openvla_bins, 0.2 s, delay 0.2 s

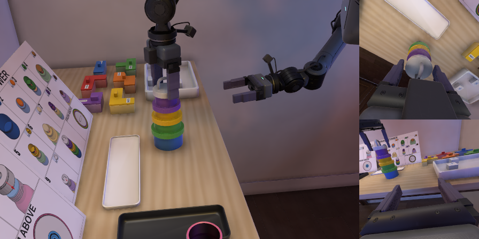R 172 -93 1157, -98 19 -10, -18 -49 85, 94. L -37 -82 909, 3 87 50, -49 -42 76, 77. Base. Camera 557, -3 -86 -50

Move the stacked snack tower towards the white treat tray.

128 128 128 128 128 128 255 128 127 127 128 128 128 255 128 128 128
